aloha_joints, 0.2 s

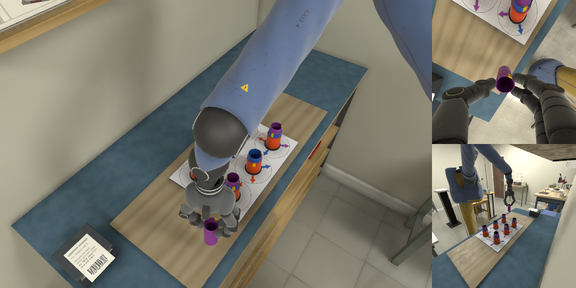R joints -25 127 12 129 -56 14 -16, 551 -464 166, 1 -1 -100, -95 31 -1, 30, tips 0 -27 176, 15 26 178, -15 24 178. Torso joints 705. Camera 583 -108 887, -8 -65 -76, -99 13 0
[-0.435, 2.210, 0.215, 2.254, -0.981, 0.246, -0.282, 0.19, 0.000, -0.027, 0.176, 0.015, 0.026, 0.178, -0.015, 0.024, 0.178, 0.705]

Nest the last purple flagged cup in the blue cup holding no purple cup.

[-0.312, 2.159, 0.164, 2.254, -1.067, 0.297, -0.454, 0.09, 0.000, -0.020, 0.174, 0.015, 0.019, 0.176, -0.015, 0.020, 0.176, 0.704]
